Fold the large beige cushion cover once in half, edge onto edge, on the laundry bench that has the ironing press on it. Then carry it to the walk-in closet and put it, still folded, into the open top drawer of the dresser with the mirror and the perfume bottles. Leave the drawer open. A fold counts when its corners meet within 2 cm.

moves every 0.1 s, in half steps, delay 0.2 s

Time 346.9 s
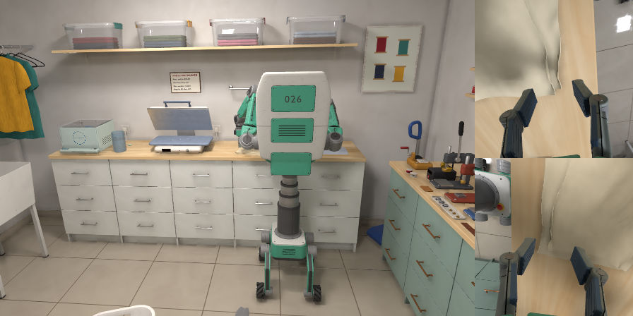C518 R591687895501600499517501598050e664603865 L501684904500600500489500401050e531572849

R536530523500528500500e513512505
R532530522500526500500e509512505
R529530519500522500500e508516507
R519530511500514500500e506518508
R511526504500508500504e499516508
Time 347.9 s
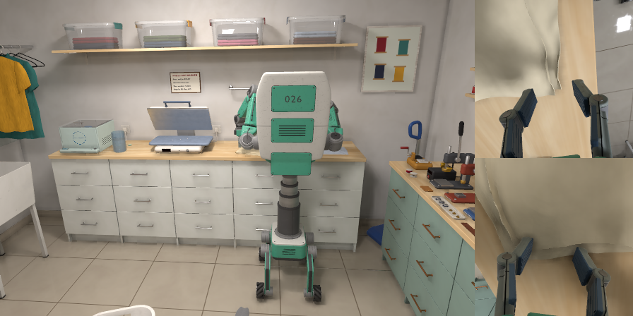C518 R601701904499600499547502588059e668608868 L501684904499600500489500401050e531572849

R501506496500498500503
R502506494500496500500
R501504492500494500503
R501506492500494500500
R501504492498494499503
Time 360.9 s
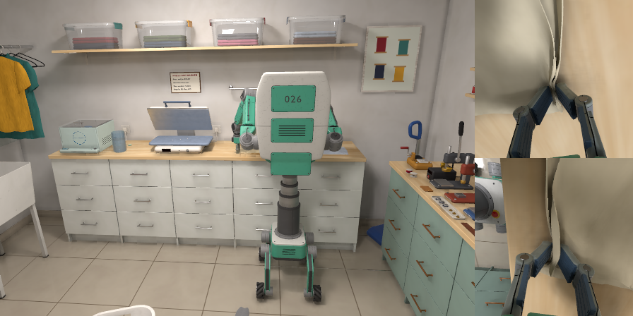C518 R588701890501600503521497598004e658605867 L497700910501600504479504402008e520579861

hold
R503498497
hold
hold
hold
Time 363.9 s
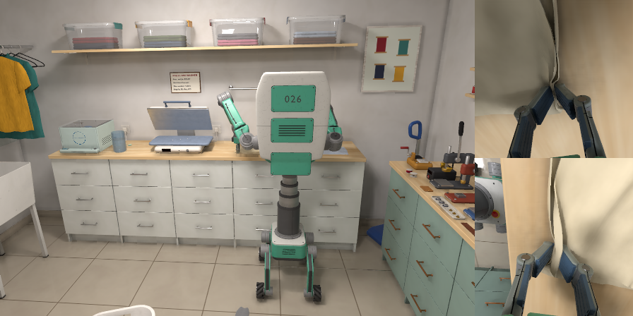C518 R588701890501600503521497598004e659605867 L496700910501600504479504402005e472585853

Le425562497
Le429568496
L503498497e433574498
Le439578498
Le448578498
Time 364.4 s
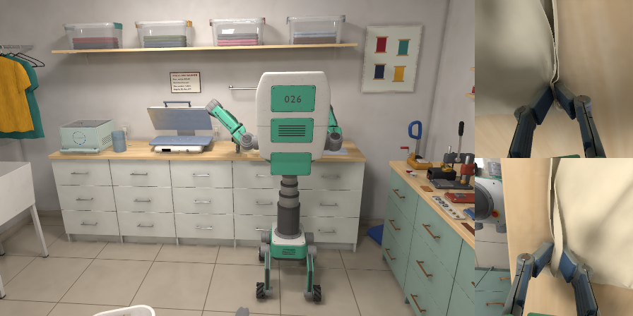C518 R588701890501600503521497598004e659605867 L496700910501600504480504402005e456597851

R504494501 L504494501e468556501
R507488505 L507488505e494520506
R512468513502500501500 L513468511e508494507
R519444519 L517444517e514482507
R523426525 L520426522502502501500e521474507
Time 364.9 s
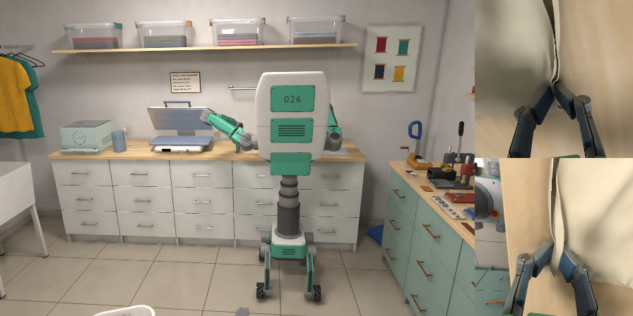C518 R589698892500600504521496598004e660604866 L497698912501600504480504402004e445611850

R525416530503500499500 L525414526e525470507
R529410527 L528408523e527468507
R534408518 L531408515e528466506
R537408509 L537408504e527464501
R543412498501502498500 L542410494e527464497
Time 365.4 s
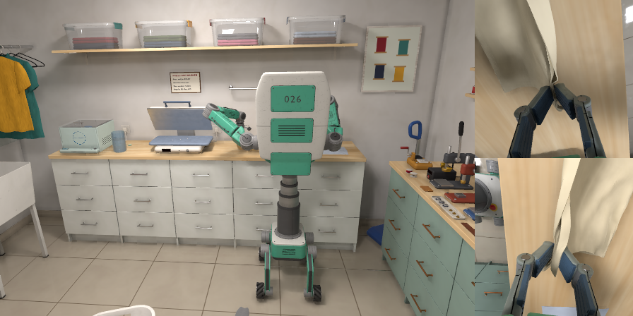C518 R596675899500600505521495598004e669596860 L504675918501600505479505402004e452602851

R548412491 L546412482e527464495
R551416486 L548414477e528464493
R559424483498498499500 L557422471e531464496
R569434480498496499500 L565434466498498499500e537464498
R579450475497494501500 L575450463497494501500e544466503
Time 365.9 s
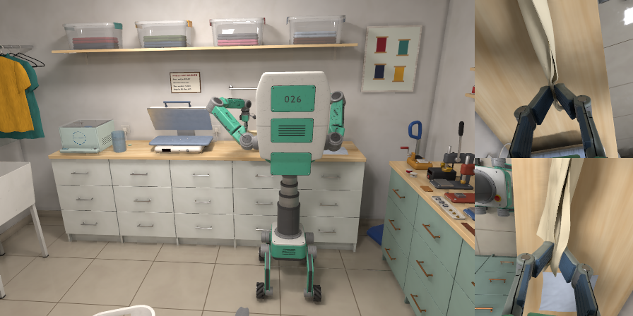C518 R609653898501600506521494598004e681588851 L517653914501600505479505402004e459592849

R588466474496494501500 L582466459497492501500
R590480473496494501500 L586480456496492501500
R590490474496492499500 L583488457496492501500e551474512
R578494477496492499500 L573492462496492499500
R564494480496494499500 L560496468496494499500
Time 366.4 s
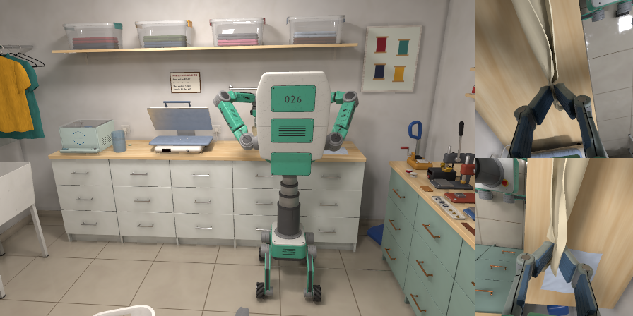C518 R632645891500600503515497599004e701589840 L539645903499600502485502401004e473582849

R544496484496496499500 L542496477
R527496488 L527496484498498499500
R513496494498498499500 L512498491
hold
L496498499
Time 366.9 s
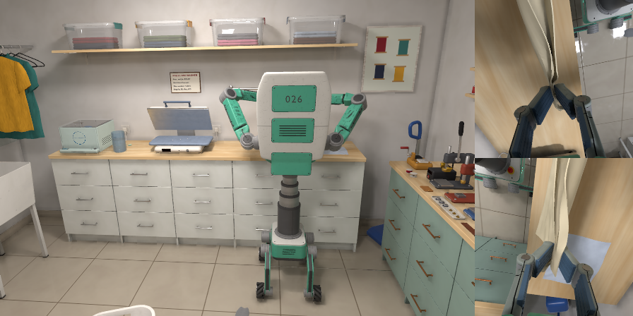C518 R644644888500600500511500599004e710592835 L550644898499600500489500401004e481578850

hold
hold
R499498497
hold
R496498499 L496498499
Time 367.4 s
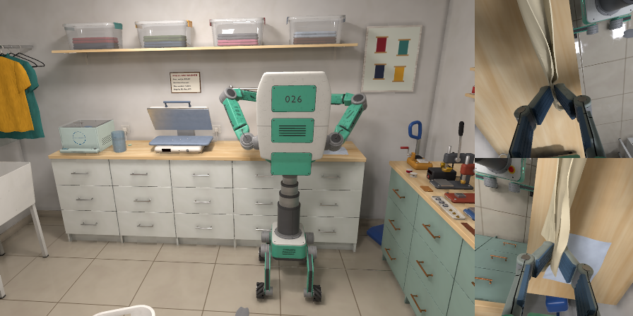C518 R643644888500600500511500599004e710592835 L549644898500600500489499401004e480578850

hold
hold
hold
hold
hold
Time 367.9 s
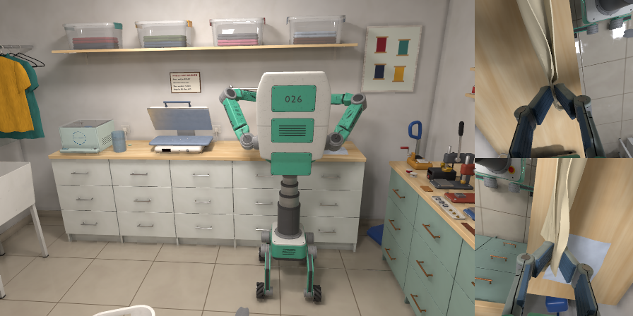C518 R643644888500600500511500599004e709592835 L549644898500600500489500401004e480578850

hold
hold
hold
hold
B498499500
B493495502
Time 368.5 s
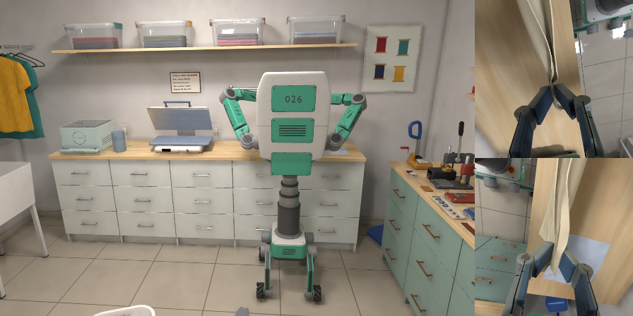C518 R643644888500600500511500599004e709592835 L549644898499600500489500401004e480578850

B486489504
B478483505
R509498493502500501500 B470477507
L508494494 B462472509
B457468510
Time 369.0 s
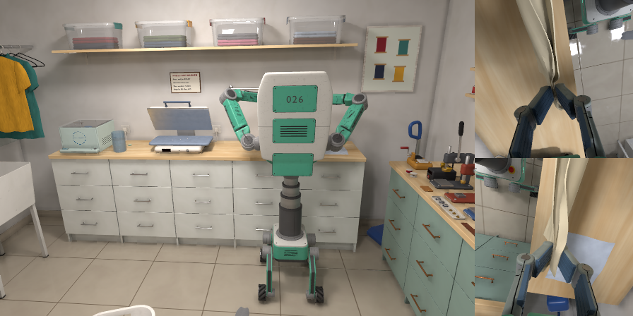C518 R645644882500600500510500600004e715592827 L551645890500600499490499401004e486578838

R504496495 B453464511
B449462512
B447461512
B446460513
B446459513
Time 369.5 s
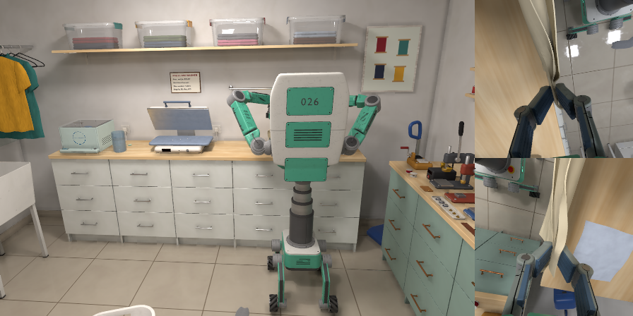C518 R659645857500600500506500600004e730592804 L565644862500600499494499400004e501578806

B448461512
B451463511
B455466511
B460470510
B466475508
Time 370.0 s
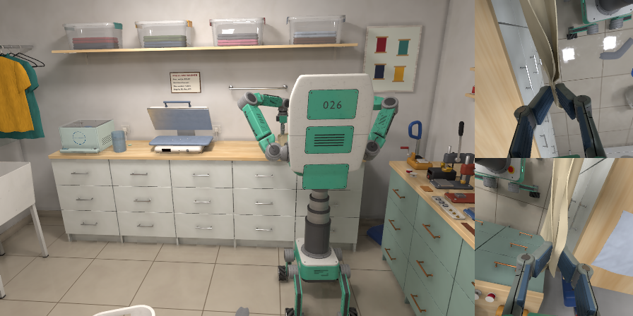C518 R675644830500600501501499600004e747592782 L580644831499600500499500400004e518578773

B473480506
B481486504
B489492502
B495498501
B495502503
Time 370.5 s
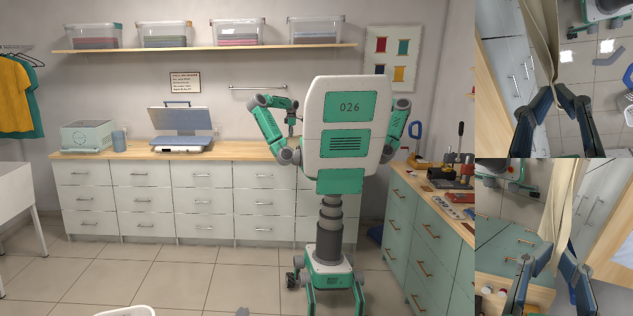C518 R684644816500600501499499600004e755592772 L589644814499600500501500400004e526579757

B490505506
B484507509
B477509512
B471511515
B465514518
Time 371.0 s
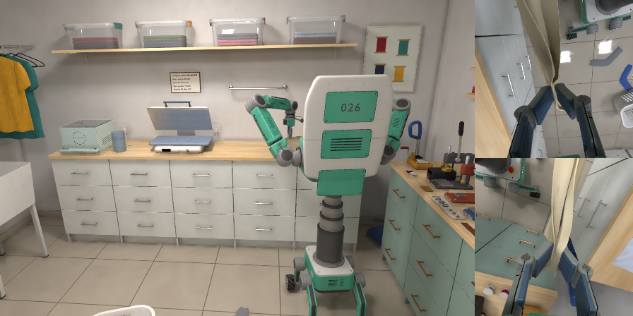C518 R679645811500600500496500600004e751592767 L584644808500600499503499400004e522579747

B459516520
B454518523
B450519526
B446521528
B442522530
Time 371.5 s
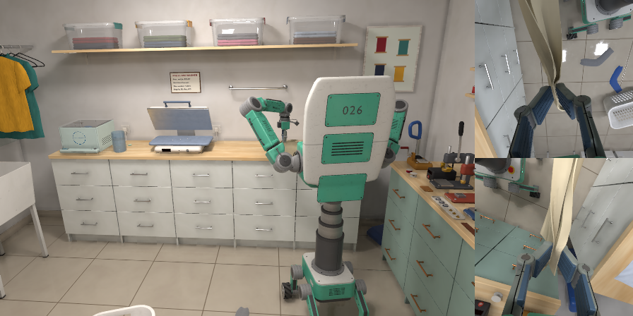C518 R664645792500600500489500599004e738592753 L570644781500600499511499401004e512578714

B439523531
B436524533
B434525534
B433525534
B433525534
